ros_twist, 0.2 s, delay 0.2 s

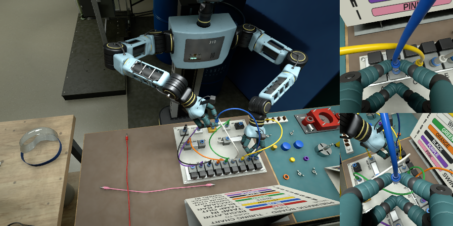R 550 -78 1132, 30 64 -71, 90 -43 -1, 5, tips 19 -11 130, 19 10 130, -19 5 130, -19 -4 130. L 625 120 955, 58 -11 -81, -21 -98 -2, 5, tips 19 10 130, 19 -11 130, -19 -5 130, -19 5 130. Base. Camera 932 -323 1786, -56 11 -82, 16 99 3

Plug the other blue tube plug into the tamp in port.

right_twist: {linear: {x: 0.000, y: 0.000, z: 0.000}, angular: {x: 0.00, y: 0.00, z: 0.00}}
right_gripper: {position: 0.000}
right_thumb: {thumb_x: 0.000, thumb_y: 0.000, thumb_z: 0.000}
right_index: {index_x: 0.000, index_y: 0.000, index_z: 0.000}
right_middle: {middle_x: 0.000, middle_y: 0.000, middle_z: 0.000}
right_ring: {ring_x: 0.000, ring_y: 0.000, ring_z: 0.000}
left_twist: {linear: {x: -0.002, y: 0.000, z: -0.014}, angular: {x: 0.00, y: 0.00, z: 0.00}}
left_gripper: {position: 0.000}
left_thumb: {thumb_x: 0.000, thumb_y: 0.000, thumb_z: 0.000}
left_index: {index_x: 0.000, index_y: 0.000, index_z: 0.000}
left_middle: {middle_x: 0.000, middle_y: 0.000, middle_z: 0.000}
left_ring: {ring_x: 0.000, ring_y: 0.000, ring_z: 0.000}
cmd_vel: {linear: {x: 0.000, y: 0.000}, angular: {z: 0.00}}
